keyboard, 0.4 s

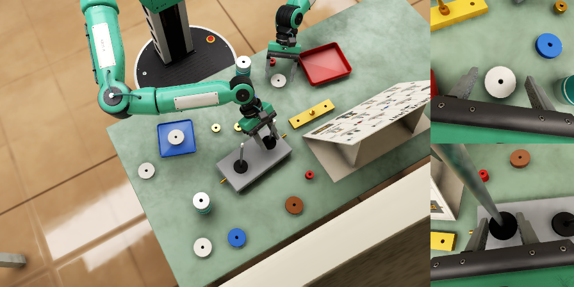R 128 1066 414, 44 74 -51, -75 0 -66, 47. L 184 1121 689, -11 74 -66, -99 -1 16, 80. Base. Camera 1155, -4 93 36, 100 5 0

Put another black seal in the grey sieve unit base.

R> a1 f26 x9
